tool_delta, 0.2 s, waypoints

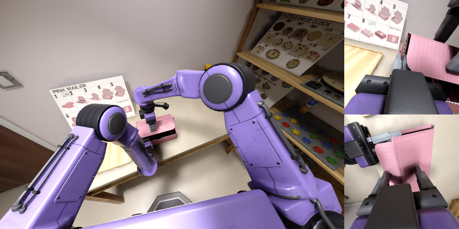R -115 530 374, 0 100 -1, -31 1 95, 72. L -193 585 353, -37 6 93, 93 -7 37, 6. Base. Camera 692, 0 77 64, 100 0 0

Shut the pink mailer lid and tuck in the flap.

R500500502499500500499 L500498501500500500528 B500500500
